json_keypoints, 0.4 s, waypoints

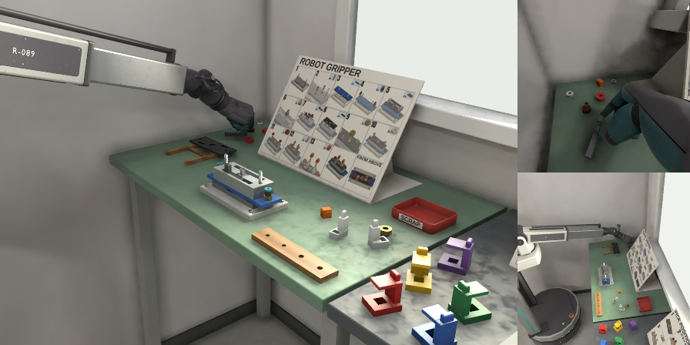R 941 -27 30, 43 31 -85, 58 -81 -1, 0, tips 15 39 122, 16 64 122, 6 36 85, -8 31 76, -18 32 68. Base. Camera -331 -993 529, 76 53 -38, 58 -82 0
{"arm": {"points": [890.2, -64.5, 131.8, 935.7, -19.2, 29.9, 947.3, -35.5, 29.8], "thumb": [15.4, 38.7, 121.6], "index": [15.6, 63.6, 122.4], "middle": [6.3, 35.5, 84.8], "ring": [-8.4, 30.7, 76.1], "little": [-17.7, 31.7, 68.0]}, "base": [0.0, 0.0, 0.000]}

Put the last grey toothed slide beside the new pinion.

{"arm": {"points": [890.1, -64.1, 139.6, 935.6, -18.7, 37.7, 947.2, -35.0, 37.6], "thumb": [16.3, 51.9, 116.6], "index": [17.6, 52.3, 119.4], "middle": [6.2, 33.2, 79.9], "ring": [-8.3, 29.1, 70.1], "little": [-15.9, 30.7, 61.3]}, "base": [0.2, 0.1, 0.000]}
